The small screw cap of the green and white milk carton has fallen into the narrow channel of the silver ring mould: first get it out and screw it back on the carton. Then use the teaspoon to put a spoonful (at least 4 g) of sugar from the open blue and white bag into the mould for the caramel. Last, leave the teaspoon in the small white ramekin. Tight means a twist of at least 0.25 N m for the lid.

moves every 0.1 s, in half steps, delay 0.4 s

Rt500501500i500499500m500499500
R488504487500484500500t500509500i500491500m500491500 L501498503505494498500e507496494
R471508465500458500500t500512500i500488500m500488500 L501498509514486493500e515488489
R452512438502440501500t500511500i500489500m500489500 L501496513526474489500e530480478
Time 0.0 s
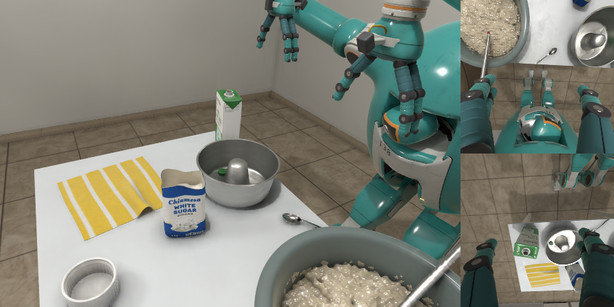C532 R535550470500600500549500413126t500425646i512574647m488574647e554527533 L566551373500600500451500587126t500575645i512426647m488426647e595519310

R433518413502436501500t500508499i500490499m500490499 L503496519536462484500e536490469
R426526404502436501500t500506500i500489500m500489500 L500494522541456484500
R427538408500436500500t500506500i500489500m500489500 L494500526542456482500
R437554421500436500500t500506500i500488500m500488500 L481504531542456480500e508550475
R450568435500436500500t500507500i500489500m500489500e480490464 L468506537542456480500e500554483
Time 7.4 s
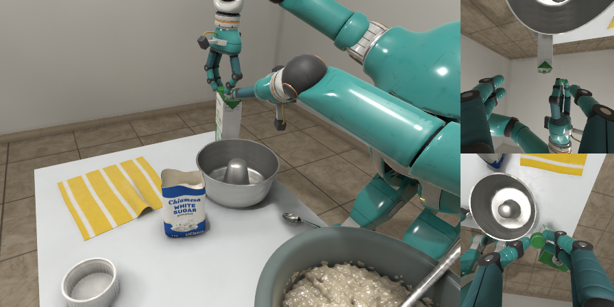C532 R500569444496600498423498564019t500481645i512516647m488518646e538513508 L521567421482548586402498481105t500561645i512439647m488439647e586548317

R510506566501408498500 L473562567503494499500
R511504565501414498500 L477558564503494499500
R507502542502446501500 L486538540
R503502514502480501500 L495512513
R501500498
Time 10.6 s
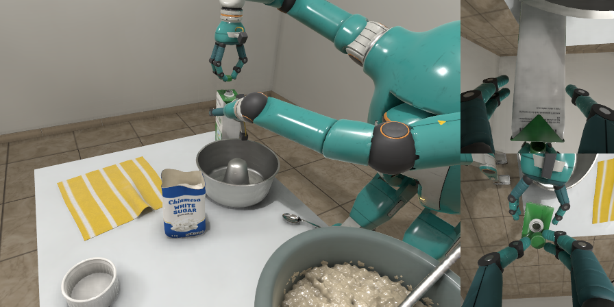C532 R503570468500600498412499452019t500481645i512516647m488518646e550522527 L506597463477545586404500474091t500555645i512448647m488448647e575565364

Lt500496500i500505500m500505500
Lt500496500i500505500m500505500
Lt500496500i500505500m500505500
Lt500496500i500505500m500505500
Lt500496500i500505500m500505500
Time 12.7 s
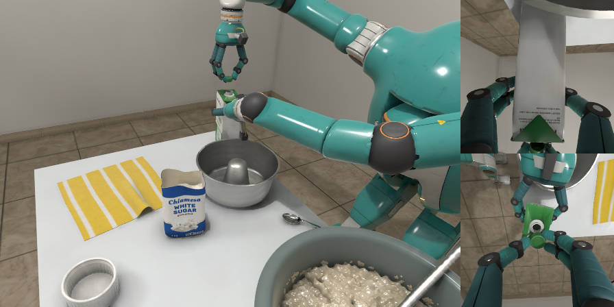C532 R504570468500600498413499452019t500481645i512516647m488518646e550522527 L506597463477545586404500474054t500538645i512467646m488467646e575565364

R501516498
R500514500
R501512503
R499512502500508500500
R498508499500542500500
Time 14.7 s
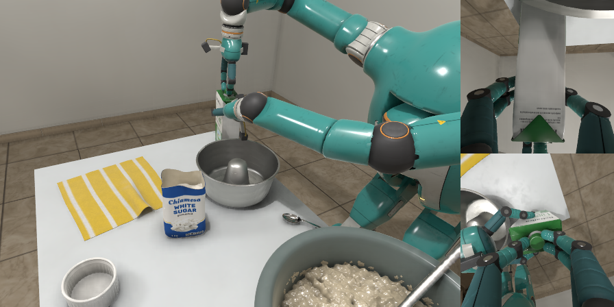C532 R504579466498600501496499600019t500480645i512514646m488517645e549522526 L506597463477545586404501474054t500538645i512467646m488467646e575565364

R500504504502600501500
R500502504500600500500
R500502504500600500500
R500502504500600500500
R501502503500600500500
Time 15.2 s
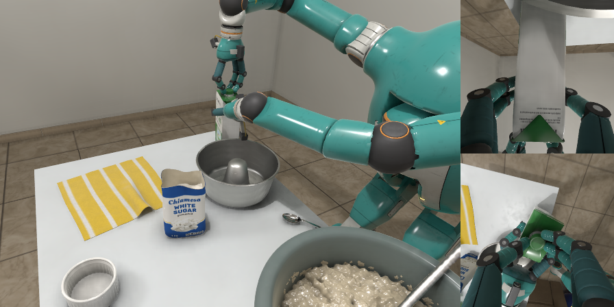C532 R504580467500600503577499563019t500480645i512514646m488518646e548521526 L506597463477545586404501474054t500538645i512467646m488467646e575565364

R501504503500592500500
R499504502500558500500
R499502502501522498500
hold
hold
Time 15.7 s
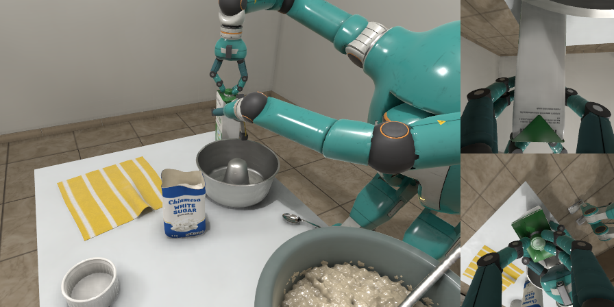C532 R504580467501600502597499477019t500481645i512514646m488518646e548522526 L506597464477545586404500474054t500538645i512467646m488467646e575565364

Rt500505499i500497499m500495499
Rt500502500i500499500m500498500
Rt500499500i500501500m500501500
Rt500498500i500502500m500502500
Rt500496500i500503500m500503500
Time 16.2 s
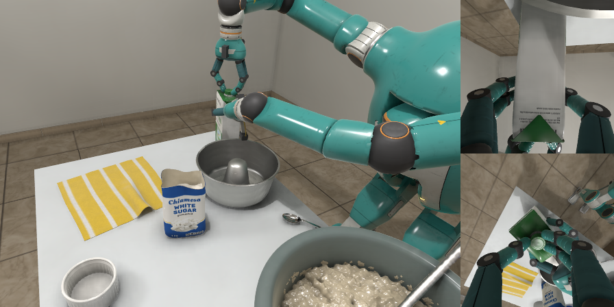C532 R504580467503600501592498461019t500481645i512515646m488518646e548522526 L506597463477545586404500474054t500538645i512467646m488467646e575565364

Rt500495500i500504500m500504500
Ri500508500m500505500
hold
R500500500t500499500m500501500
hold
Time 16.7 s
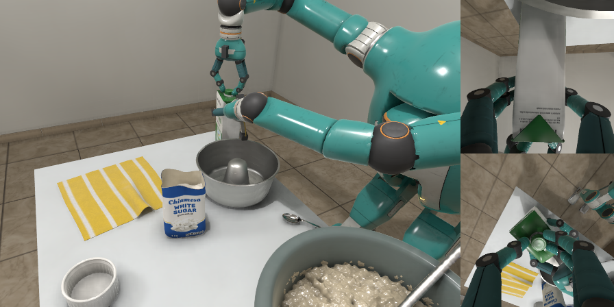C532 R504580467503600501592498461025t500478645i512518646m488522646e548522526 L506597463477545586404500474054t500538645i512467646m488467646e575565364

R500500500499500502500t500499500
R498502495499500504500
R497504492497500503500
R498504495
R498502499499500502500
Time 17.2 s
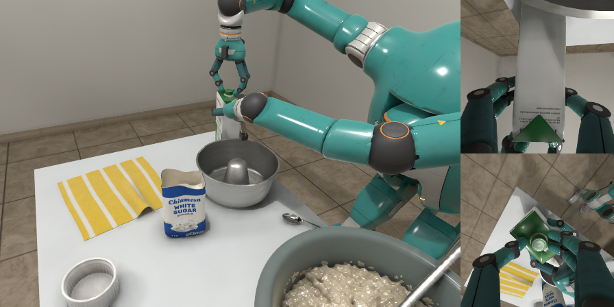C532 R504580467502600501592498461033t500475645i512525647m488525646e548522526 L506597463477545586404500474054t500538645i512467646m488467646e575565364

hold
hold
Rt500503500i500496500m500497500
Rt500504500i500495500m500496500
Ri500495500
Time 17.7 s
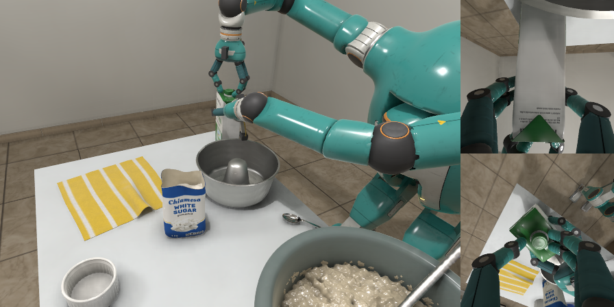C532 R504581466500600500592500461034t500474645i512525647m488525646e549522526 L506597463477545586404500474054t500538645i512467646m488467646e575565364

Rt500504500i500495500m500496500
Ri500495500m500496500
Rt500504501i500495500m500496501
Rt500504501i500494500m500496501
Rt500504500i500499499m500501500
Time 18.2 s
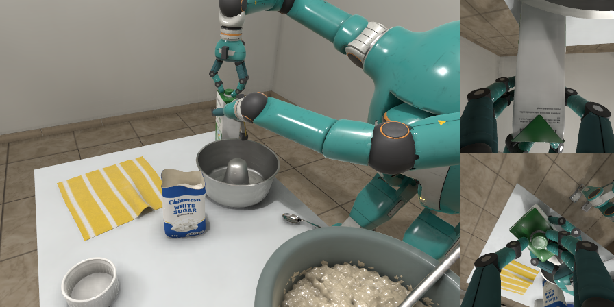C532 R504581466500600500592500461027t500478645i512522647m488522646e549522526 L506597463477545586404500474054t500538645i512467646m488467646e575565364

Rt500505498i500495498m500495498
Rt500514493i500487495m500487495
Rt500522489i500479492m500480492
Rt500523488i500478491m500479492
Rt500523488
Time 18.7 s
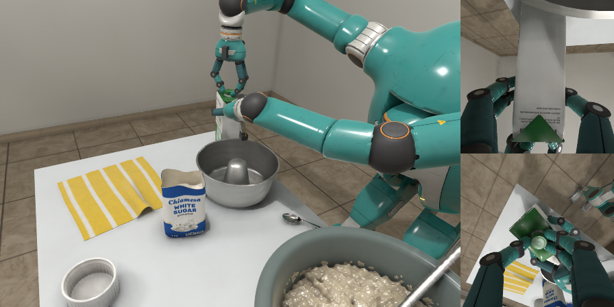C532 R504580466500600500592500461021t500482646i512520647m488520647e549522526 L506597463477545586404500474054t500538645i512467646m488467646e575565364

hold
R500500500500504500500i500480492
R500500500500522500500
R498500499500540500500
R498500499501550503500
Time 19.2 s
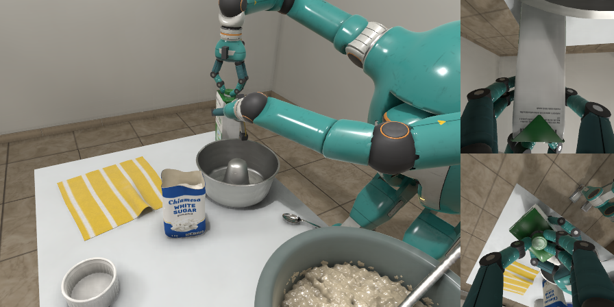C532 R504581466500600500592500461017t500484644i512518646m488518646e549522526 L506597463477545586404500474054t500538645i512467646m488467646e575565364

R499500502501552503500
R499500502500552500500
R499500502500552500500
R497500501502554501500
R499500502502554501500
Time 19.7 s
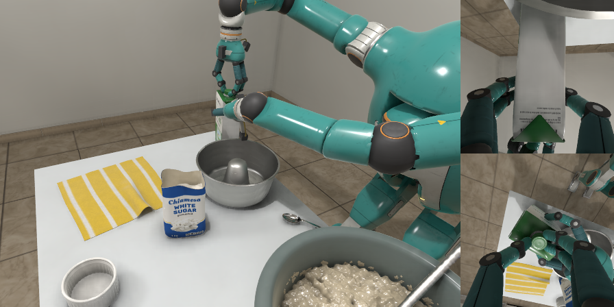C532 R504581466500600500576500435017t500484644i512517646m488518646e549522526 L506597463477545586404501474054t500538645i512467646m488467646e575565364

R499500502502554501500 Li500519496m500519496
R499500502499554502500
R499500502499554502500
R499500502502554501500
R499500502502554501500
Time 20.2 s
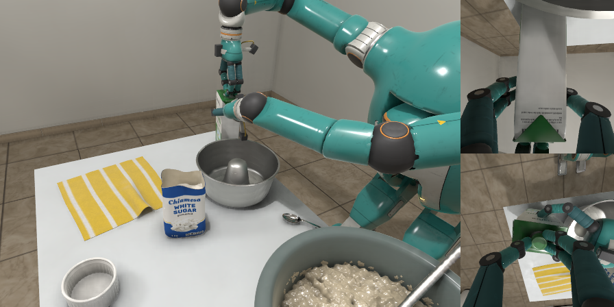C532 R504581467501600500542500409016t500484644i512516646m488518646e549522526 L506597463477545586403501474054t500538645i512468646m488468646e575565364

R499502502502550501500i500483493m500478491
R497502501500534500500 Lt500473493i500517497m500517497
Ri500487495
R497502503
hold
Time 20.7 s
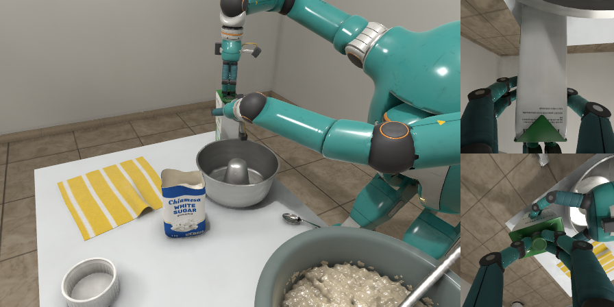C532 R504581467500600499491499400016t500484644i512514645m488519646e549523527 L506597463477545586403501474054t500539646i512469646m488469646e575565364

Lt500478495i500514497m500514497
Lt500482498i500508500m500508500
Lt500500504i500490504m500490504
Lt500522503i500469503m500469503
Lt500531500i500465501m500463500
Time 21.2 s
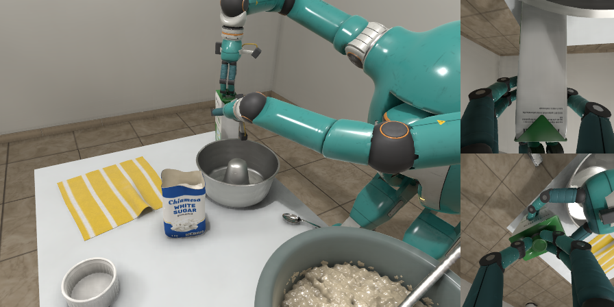C532 R505581467500600499481499402015t500484644i512512645m488520646e549523527 L506597463477545586404501474054t500539646i512469646m488469646e575565364

Ri500489495m500475490 Lt500529497i500472497m500472497
Li500483496m500483496
Lt500505498i500491497
Lt500503498
Rt500518492i500491496m500481493 L499500497t500502499
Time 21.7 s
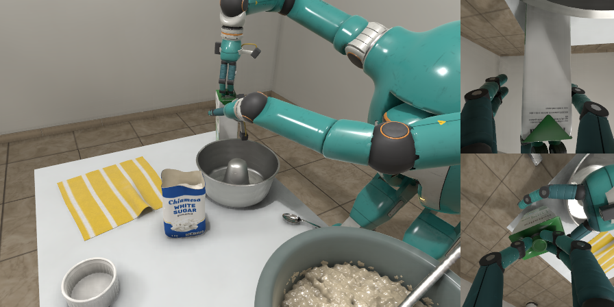C532 R504581467500600499481499402015t500484644i512513645m488520646e549523527 L506597463477545586403501474109t500564649i512438650m488438650e575565364

Rt500506498i500497499m500493498 L500492489
Rt500499500i500501500m500501500 L504482478
Rt500498500i500501500m500502500 L510472465
R500496500t500497500i500503500m500503500 L512464453
R498474499t500496500i500504500m500504500 L514460449
